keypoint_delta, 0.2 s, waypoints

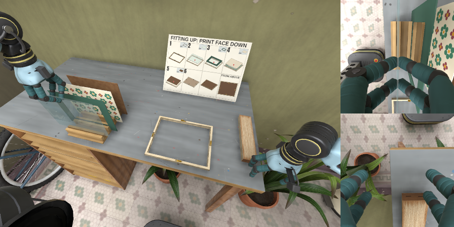R 336 518 180, 0 100 0, -97 0 25, 80, tips 19 -48 131, 19 48 131, -19 48 131, -19 -48 131. L -395 341 371, 1 100 1, 25 -1 97, 0, tips 19 7 129, 19 -5 129, -19 -5 129, -19 7 129. Base. Head 14 49. Camera 1434, 0 75 66, 100 0 0

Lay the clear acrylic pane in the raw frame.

R500500500496500501505500498t500500500i500500500m500500500r500500500 L538486491501499503501500503t500482490i500526482m500526482r500473482 B500500500
